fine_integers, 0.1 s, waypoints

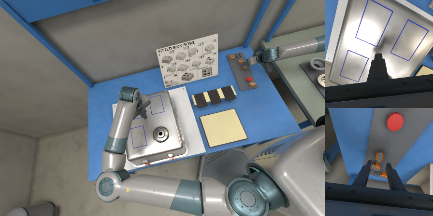R 625 -435 45, 48 -12 -87, 24 97 0, 44. L 580 388 222, 0 0 -100, 28 -96 0, 0. Base. Camera 221 351 1018, 40 -9 -91, -49 -86 -13
62490,-43479,4515,3114,26051,-840,4441,58045,38767,22219,31094,4359,15,0,0,0,0

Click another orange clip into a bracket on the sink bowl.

62807,-43508,2106,3110,26046,-837,4441,58031,38670,22201,31086,4358,8,0,-4,26,-2
